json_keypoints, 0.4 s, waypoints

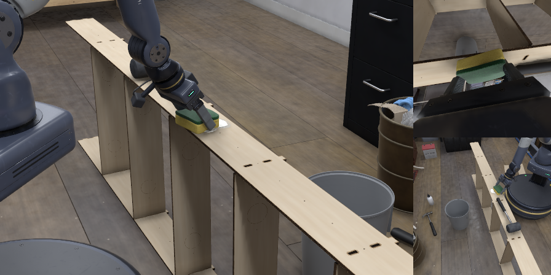R 484 -203 514, 47 -26 -84, 49 87 0, 82. Camera -763 -752 1078, 84 35 -41, 38 -92 -1
{"arm": {"points": [427.1, -171.8, 615.4, 458.9, -247.7, 514.4, 508.3, -159.0, 514.3]}}

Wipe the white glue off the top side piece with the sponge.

{"arm": {"points": [398.2, -206.1, 614.0, 429.7, -281.7, 513.0, 478.7, -194.2, 512.6]}}
